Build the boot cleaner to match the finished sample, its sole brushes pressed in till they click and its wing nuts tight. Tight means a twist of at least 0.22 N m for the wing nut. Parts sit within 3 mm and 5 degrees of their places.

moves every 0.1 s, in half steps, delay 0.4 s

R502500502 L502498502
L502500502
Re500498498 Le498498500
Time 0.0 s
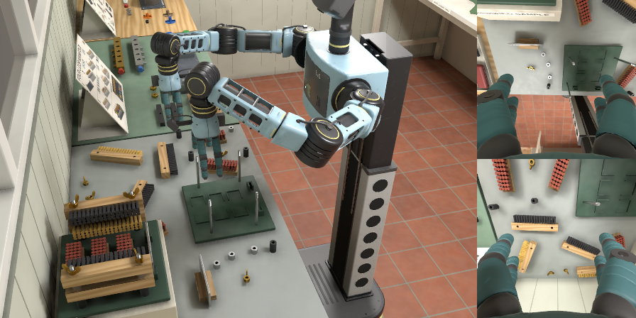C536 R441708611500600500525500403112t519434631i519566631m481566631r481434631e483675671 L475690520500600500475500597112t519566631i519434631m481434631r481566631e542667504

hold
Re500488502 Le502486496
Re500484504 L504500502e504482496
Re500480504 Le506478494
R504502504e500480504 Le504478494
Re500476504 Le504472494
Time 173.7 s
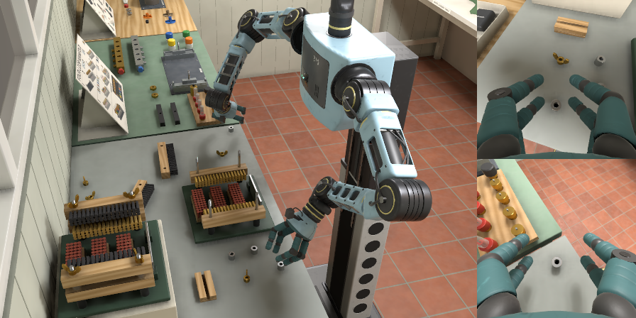C536 R487758683520571568596500472072t519456631i519544631m481544631r481456631e509674698 L521759503437569465451501587034t519525631i519475631m481475631r481526631e584679465

L502510500
L502526498
L502542498
L502548500
L502542500
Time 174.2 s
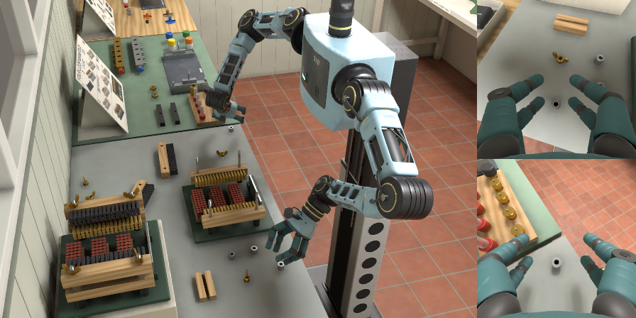C536 R487758683520571568596500472072t519456631i519544631m481544631r481456631e509674698 L522758503438571466452500588034t519525631i519475631m481475631r481526631e584677465

L502530502
L502518500
hold
hold
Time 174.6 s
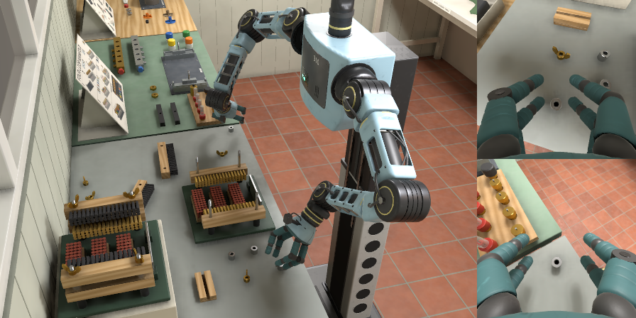C536 R487758683520571568596500472072t519456631i519544631m481544631r481456631e509674698 L521764503438570465452500587034t519525631i519475631m481475631r481526631e583681466

hold
Li500501500m500501500r500499500
Lt500490500i500510500m500511500r500489500
Lt500495499i500509498m500509498r500491498
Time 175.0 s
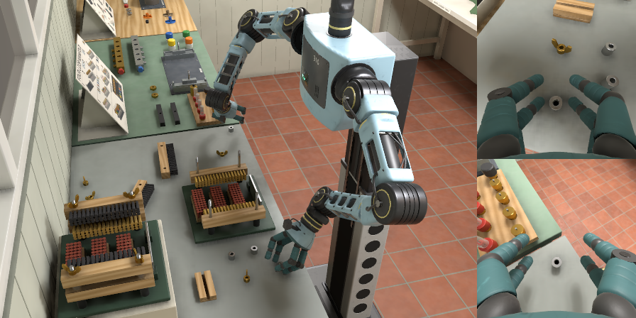C536 R487758683520571568596500472072t519456631i519544631m481544631r481456631e509674698 L521768503438570466452500588034t519525631i519475631m481475631r481526631e582683467

Lt500497500i500504500m500504500r500496500
Lt500496500i500504500m500504500r500496500
Lt500497501
Lt500497501
Lt500496498i500509497m500509497r500491497
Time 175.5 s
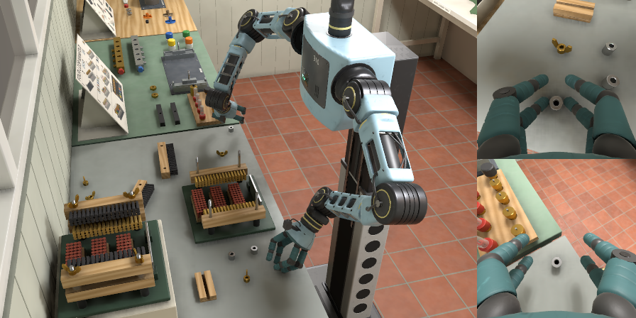C536 R487758683520571568596500472072t519456631i519544631m481544631r481456631e509674698 L521768503438571466452500588020t519519630i519482630m481482630r481518630e582683467

Lt500488494i500519491m500520491r500481491
L502496500t500487493i500521489m500523488r500477488
L502488500t500493497i500512494m500519491r500481491
L502474500t500498500i500505498m500517493r500484493
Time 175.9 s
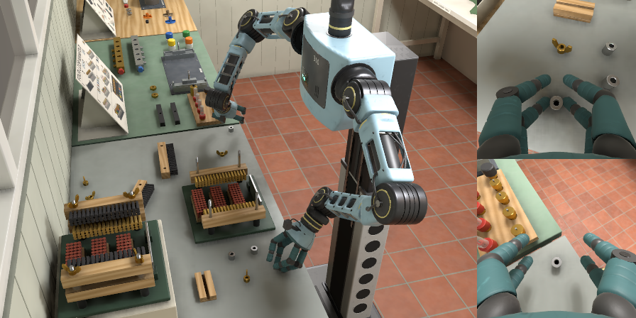C536 R487758683520571568596500472072t519456631i519544631m481544631r481456631e509674698 L521768503438571466452500588015t519516631i519485631m481484631r481516631e582683467

L502458500t500499500i500503499m500515494r500485494
L502448502i500502499m500514494r500486494
L502444500t500499500i500501500m500513495r500487495
L502456500t500501500i500500499m500512495r500489496
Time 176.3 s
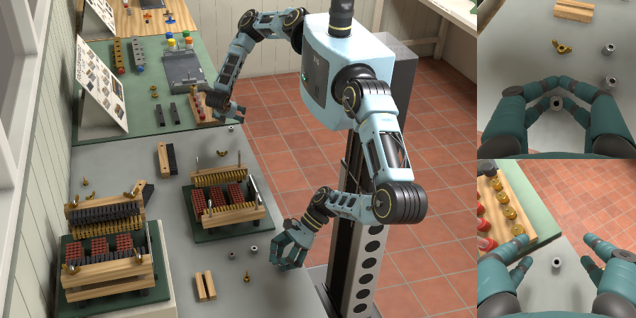C536 R487758683520571568596500472072t519456631i519544631m481544631r481456631e509674698 L521767503438571466452500588000t519509627i519497626m481486630r481515630e583683467

L502474500i500499500m500511496r500490496
Lt500501500m500510496
hold
Lt500498500i500502499m500513495r500487495
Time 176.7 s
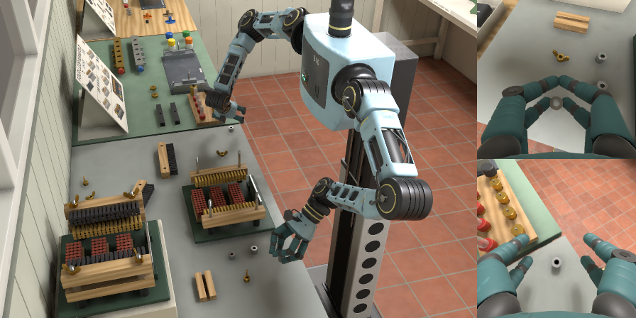C536 R487758683520571568596500472072t519456631i519544631m481544631r481456631e509674698 L522759503438571466452500588000t519509628i519496627m481485630r481515630e584678465

Lt500497499i500504499m500514494r500486494
L498496502
L480484512t500499499i500502499m500513494
L454470524t500499500i500501499m500512495r500488495
L426454544500502500500t500501500i500499500m500511496r500489496
L404442564500504500500
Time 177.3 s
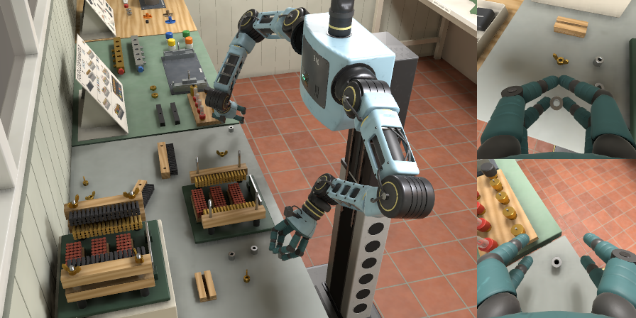C536 R487758683520571568596500472072t519456631i519544631m481544631r481456631e509674698 L522757503438571466452500588000t519509628i519496626m481485630r481515630e584676464

L394436582500508500500e420564530
L392434596500510500500t500499500i500502499m500512495r500488495e382554533
L396436606500512502500t500497499i500504498m500514494r500486494e350536541
L399438612500512502500m500515494r500485494e336520551
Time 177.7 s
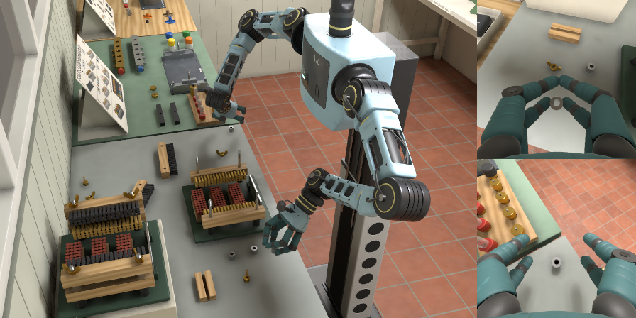C536 R487758683520571568596500472072t519456631i519544631m481544631r481456631e509674698 L515753506438571466452500588000t519510628i519496626m481485630r481515630e581679465

L405440618500512502500e338508565
L411442624500512500500i500502499m500514494r500486494e346496579
L421444630502512500500t500499500m500513495r500487495e348476591
L427448636502512500500i500501500e350450601
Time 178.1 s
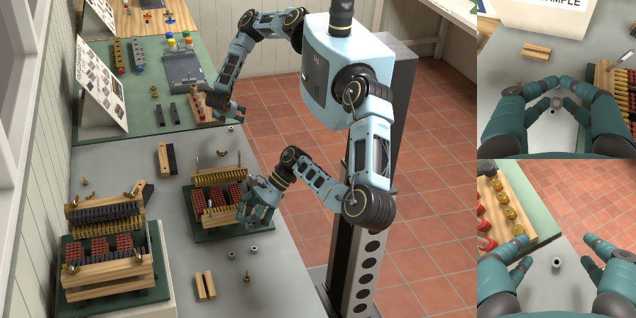C536 R487758683520571568596500472072t519456631i519544631m481544631r481456631e509674698 L497742521437571469456500590000t519510628i519496626m481485630r481515630e564689471

L433452640500512500500r500488495e357428611
L439458642500512500500t500499500m500512495e373414621
L447464646500512500500t500500499i500501500m500511496r500489496e393404632
L455474646502514500500t500501500i500499500e417406638
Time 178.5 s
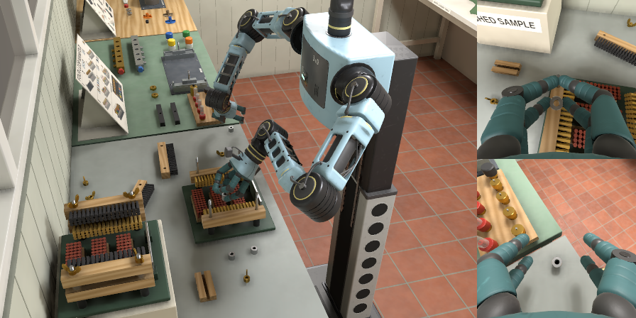C536 R487758683520571568596500472072t519456631i519544631m481544631r481456631e509674698 L480733541435570473462500592000t519510628i519496626m481485630r481515630e536689483

L465488638502514500500m500510496r500490496e441412634
L475504618502512500500t500499500i500501499m500512495r500489495e467444612
L488520584504510500500t500498499i500503498m500514494r500486494e486476582
L496528550504508500500t500497499e498502546
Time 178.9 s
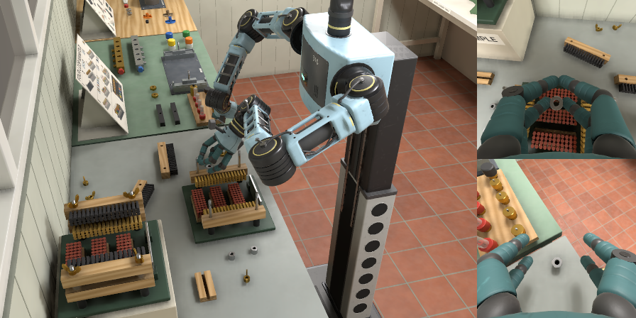C536 R487758684520571568596500472072t519456631i519544631m481544631r481456631e509674698 L470727563433570476467501594000t519510628i519496627m481485630r481515630e514676503

L500522522t500498499i500503499
L502512506
hold
Lt500499500r500487495
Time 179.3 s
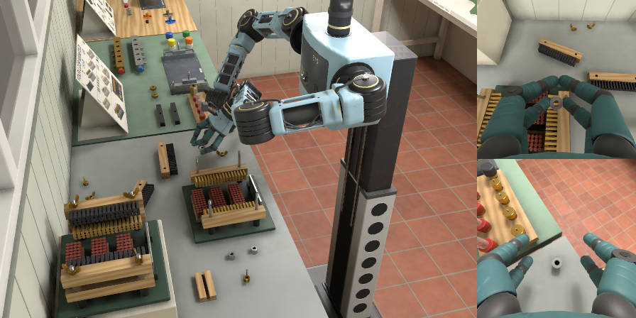C536 R487758684520571568596500472072t519456631i519544631m481544631r481456631e509674698 L463726587431570480474501597000t519510628i519496626m481485630r481515630e506665524

hold
hold
Li500501500m500513495
Lt500499500m500512495r500488495
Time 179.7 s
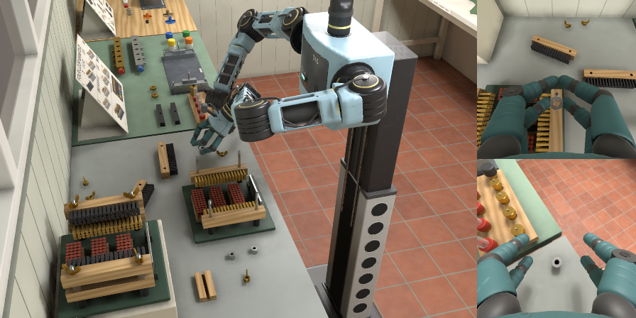C536 R487758683520571568596500472072t519456631i519544631m481544631r481456631e509674698 L463729590431570483476500597000t519509628i519496626m481485630r481515630e506666527

L504498496i500501500r500488496
Lt500500499i500500499m500511496r500489496
Lt500501500i500499500
Lm500510496r500490496
Lt500499500i500501500m500512495r500488495
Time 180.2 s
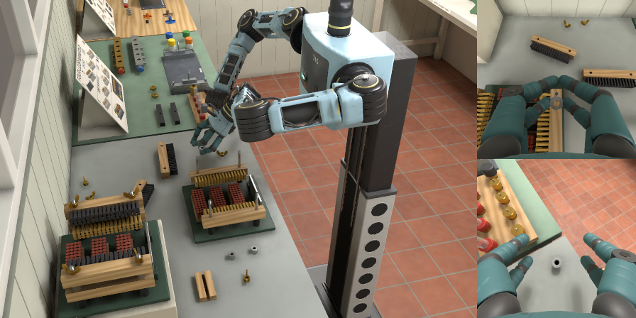C536 R487758684520571568596500472072t519456631i519544631m481544631r481456631e509674698 L463729590431570483476500597000t519510628i519496627m481485630r481515630e506666526

Lt500497499i500503499m500514494r500486494
Rt500502500i500499500m500499500r500501500
R502510500t500513500i500488500m500488500r500512500 L492502496m500513495r500487495
R504526500500500502500 L474508492t500499500i500501499
R504540500t500512500i500488500m500488500r500512500 L470514490t500499500i500501500m500512496r500488496
R502546500t500505500i500489500m500489500r500511500 L478514492t500501500i500501500m500511496r500489496
R502540500t500505500i500495500m500495500r500505500 L492516496i500500501
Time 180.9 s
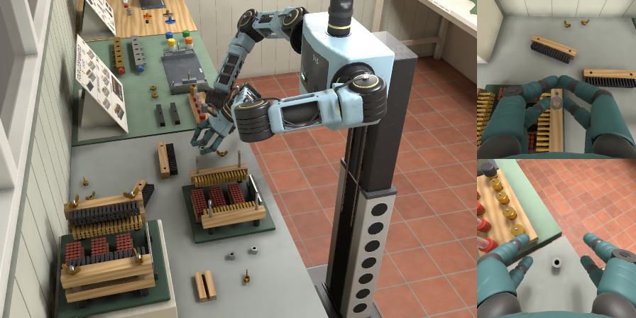C536 R487758684520571568596500472070t519457631i519543631m481544631r481457631e509674698 L463729590431570483476500597000t519509628i519496626m481485630r481515630e506666526

R504530498t500504500i500495500m500495500r500505500 L500518498i500499500m500510496r500490496
R504516498t500507499i500491498m500491498r500509498 L504518500
Rt500501500i500498500m500498500r500501500 Lt500499500i500500499m500511496r500489496
Rt500506499i500490498m500490498r500510498 Lt500498500i500502499m500512495r500488495
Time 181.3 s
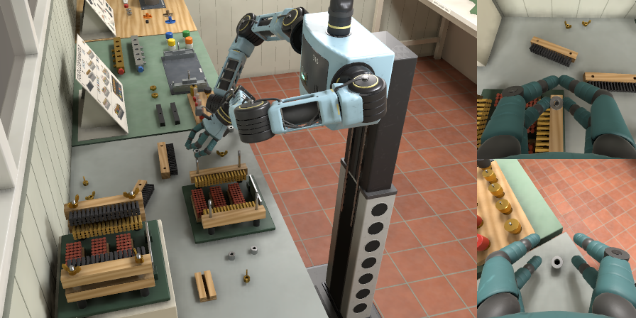C536 R487764684519571568596500472044t519470631i519530631m481531631r481470631e508676696 L458731589431570483476500597000t519510628i519496627m481485630r481515630e506667526

Rt500498501i500502501m500502501r500498501 Lt500498499i500503498m500514494r500486494
Li500503499m500513494r500487494
Ri500505501m500505501 Lt500499500i500501500m500512495r500488495
Rt500499500 Lt500500501m500511495
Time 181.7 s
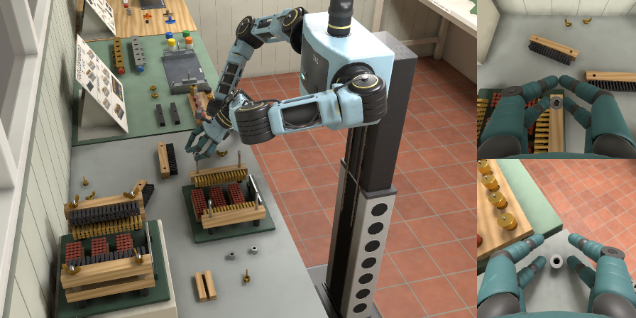C536 R487768684519571568596500472032t519476631i519523631m481524631r481476631e507679695 L458734589431570483476500597000t519510628i519495626m481485630r481515630e506668527

Lt500499500i500501500m500512495
hold
Lt500500499i500501500m500511496r500489496
Lt500501500i500499500m500510496r500490496
R504498498
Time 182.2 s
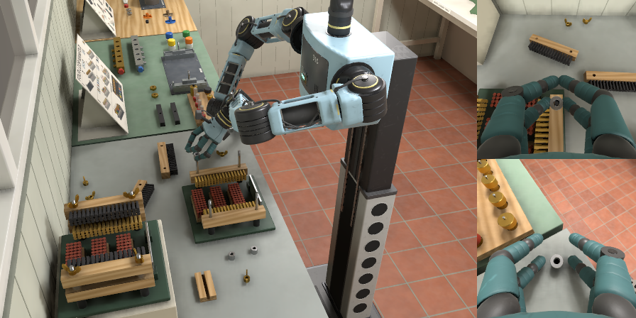C536 R487768684519571568596500472035t519475631i519525631m481525631r481475631e508679695 L458734589431570483476500597000t519510628i519495627m481485630r481515630e506668527

Li500500499
Lt500498499i500502499m500512495r500488495
R502498498 Li500503499m500513495r500487495
Rt500507500i500492500m500492500r500506500 Lm500514495
Rt500511500i500489500m500489500
Rt500505500i500494500m500494500r500506500
Rt500505500i500495500m500495500r500506500
Rt500502499i500496499m500496499r500504499 Lm500513495
Rt500508497i500489496m500489496r500510496 Lt500499500
Rt500503499i500496498m500495498r500505498 L504500498i500501500
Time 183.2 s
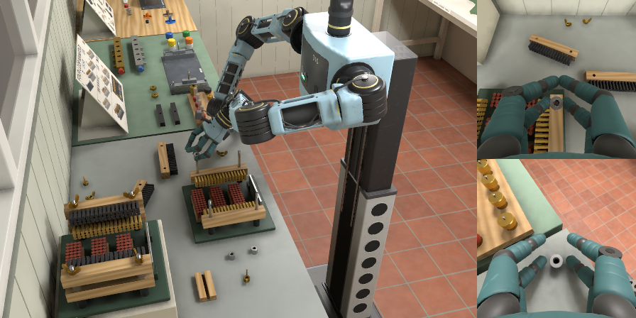C536 R487768684519571568596500472023t519481631i519520631m481520631r481479631e508678695 L458734589431570483476500597000t519510628i519496626m481485630r481515630e506668527

R502492498t500505498i500492497m500490496r500510496 L504510498m500512495r500488496
R502482498t500506498i500490496m500485494r500515494 L504520498
R502464498t500505498i500492497m500487495r500514495 L502524498t500500499i500500499m500511496r500489496
R502452498t500494503i500508504m500500501r500501501 L504522498t500501500i500499500m500510496r500490496
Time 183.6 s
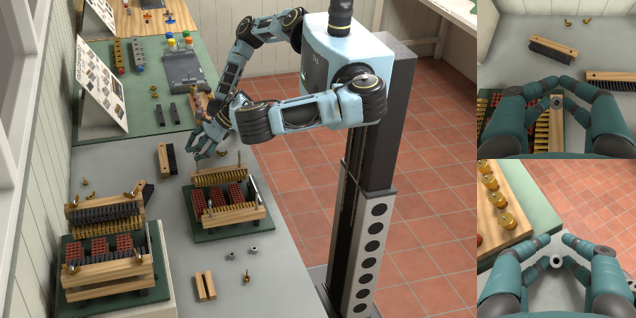C536 R487768684519571568596500472011t519486630i519513630m481515631r481484631e508679695 L458734589431570483476500597000t519510628i519496626m481485630r481515630e506668527

R504444500i500510504m500501501 Lm500509496
R504448500 Lt500499500i500501500m500512495r500488495
R504462500m500499500r500503500 L502500498t500497499i500504498m500514494r500486494
Lm500515494r500485494
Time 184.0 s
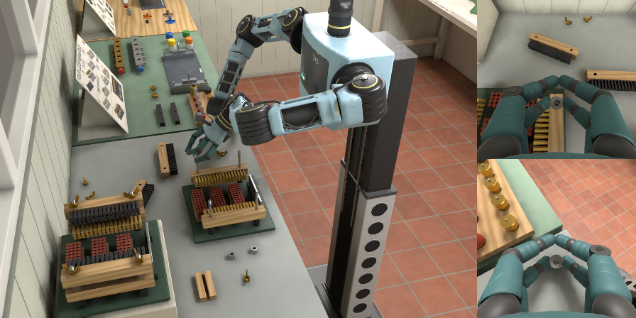C536 R487766684519571568596500472000t519492628i519505627m481514630r481484630e508677696 L458737589431570483476500597000t519510628i519496627m481485630r481515630e507670527

Rm500498499 Lm500514494r500486494
Rr500503499 Lt500499500i500502500m500513495
Rm500497499 Li500501500r500487495
Lm500512495r500488495
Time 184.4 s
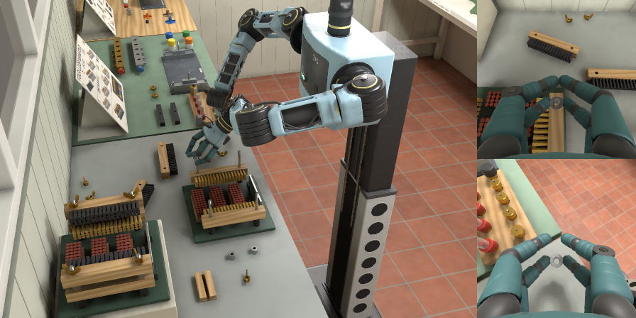C536 R487758684519571568596501473012t519485631i519514631m481516632r481484632e510673699 L458738589431570483476500597000t519510628i519495626m481485630r481515630e507671528

R502498498r500503499 L504510498t500499500i500500499r500489496
Rm500496499 L504528498t500501500i500499500m500510496
Rr500504498 L504544498r500490496
L502552498
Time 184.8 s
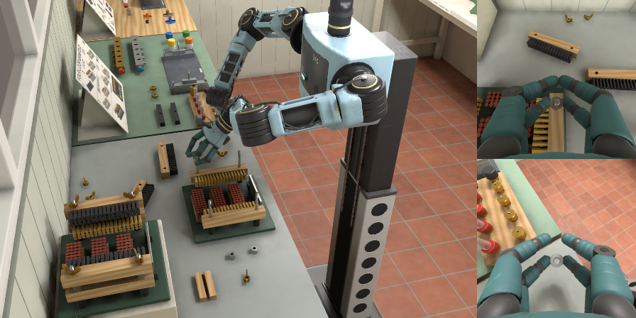C536 R487757684519571568596500472013t519485631i519514631m481516632r481484632e510673699 L458738589431570483476500597000t519510628i519496627m481485630r481515630e507671528

Rm500496498 L502544498
Rm500495498 L504532498t500498499i500502499m500512495r500488495
L504516498i500503499m500513495r500486495
Lt500498499m500514494r500486494
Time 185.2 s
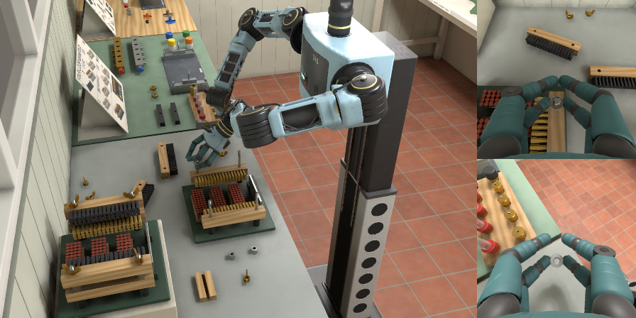C536 R487757684519571568596500472013t519485631i519514631m481516632r481485631e510673699 L458743588431570483476500597000t519511628i519495626m481485630r481515630e507673529

Li500503499
Rm500495499r500505499
hold
Rm500494499r500505498
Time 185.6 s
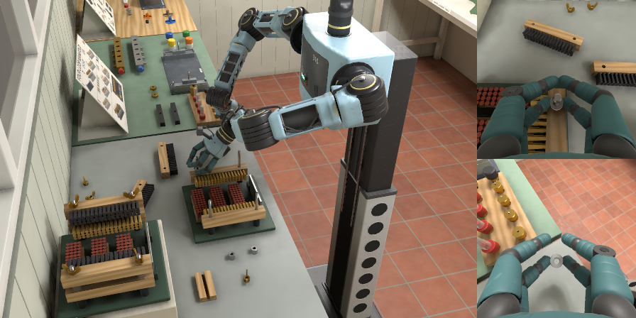C536 R487757684519571568596500472013t519485631i519514631m481516631r481484631e510673699 L458749589431570483476500597000t519510628i519496626m481485630r481515630e509676530

R502492498m500494498 Li500502499m500513495r500487495
R500468498r500506498 Lt500503501i500496501m500507497r500493497
R492440498 L506498498t500511503i500485504m500496500r500503500
R476406496 L512492500t500515503i500479505m500490501r500510501
R458388488 L520482502m500489501r500510501
R448388470 L534466504m500492501
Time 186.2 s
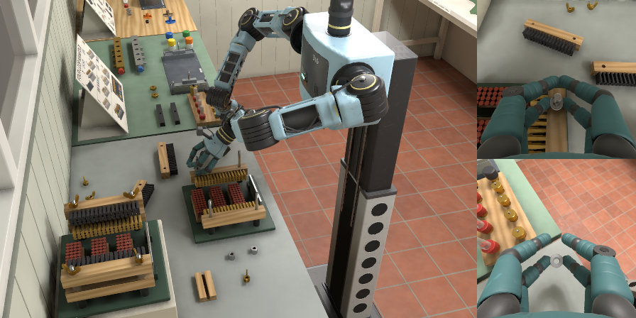C536 R487756684519571568596500472013t519485631i519514631m481515632r481484631e510673699 L458749589431570483476500597000t519510628i519496626m481486630r481515630e509676530

R444400452m500494498r500507498e458478480 L544454506
R450414426e428462460 L560438504m500499500r500501500
R458422400e406444440 L576422500
R475426380e400436424 L588406484
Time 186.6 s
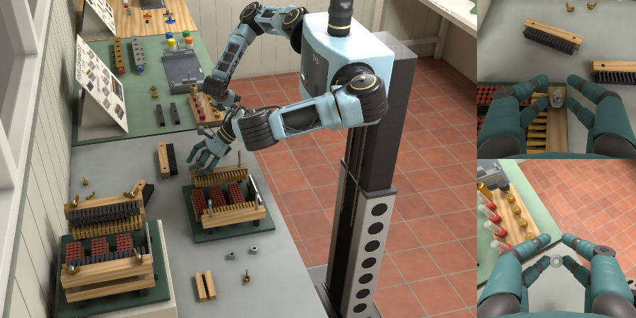C536 R483744683519571568596501473013t519485631i519515631m481515631r481484631e511668701 L460748589431570483476500597028t519523631i519479631m481478631r481522631e508676530

R493434366502502500500e402440408 L592400458e488440460
R509444356e408442396 L582410422e488408444
R523454350e417438380 L563438382e498402414
R533462346r500508497e427430364 L541472354e517424384
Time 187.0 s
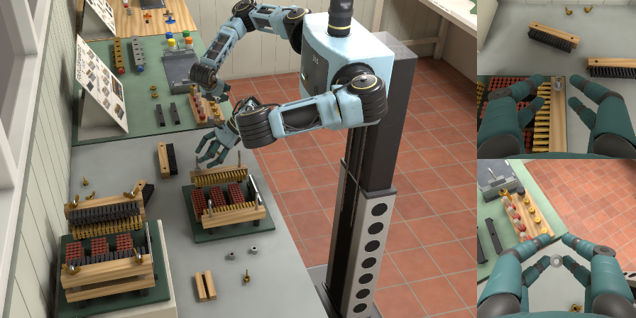C536 R475729672519572567596500473013t519485631i519515631m481515631r481484631e502662696 L468738590431570484476499597034t519525631i519475631m481475631r481525631e507672527

R541468346e441424350 L521504340498498498500
R547476346m500493497e457434344 L511528338e553480358
R555484348e471462350 L509548342e565494364
R559498350e483492356 L515562348e577504376
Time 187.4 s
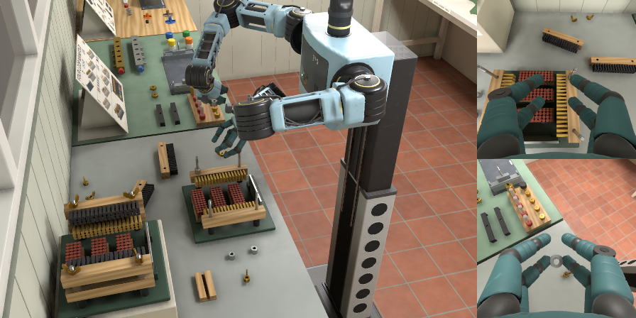C536 R474719649519571568596501472013t519485631i519515631m481515631r481484631e486652679 L482724580430570485477499597034t519525631i519475631m481475631r481525631e506659518

R563514354e495504352 L523572356
R561532366e505520360 L537582366e590524400
R555552388r500508497e511536380 L553592378e608556404
R542564418 L566594398498498498500e622580413
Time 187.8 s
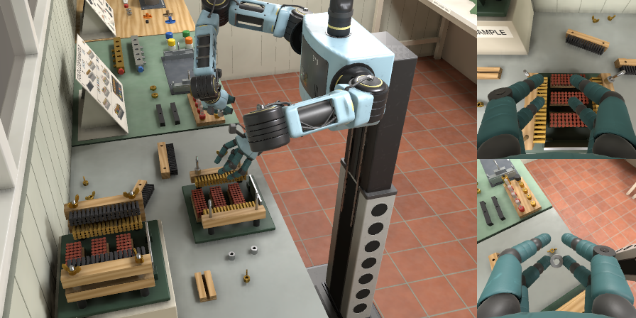C536 R481714623519570569596501472013t519485631i519515631m481515631r481485631e478641654 L484727553431570484477499597034t519525631i519475631m481475631r481525631e513654495

R528566452 L576592424e622586433
R516552478m500492498 L572580452e604576456
R508532494 L556564476e574560478
L534544490e546542492
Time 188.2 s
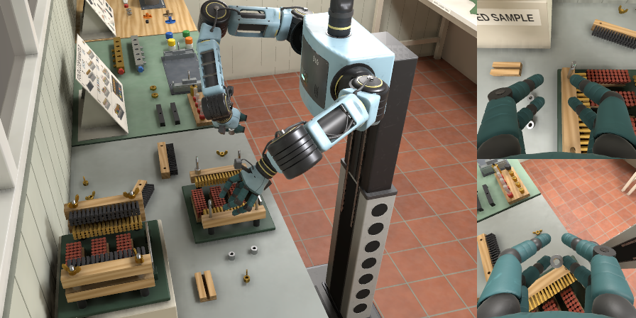C536 R491719601519570569596501472013t519485631i519515631m481515631r481485631e478643630 L489740529431570484477499597034t519525631i519475631m481475631r481525631e528657476

L516524498
hold
hold
Rm500491497
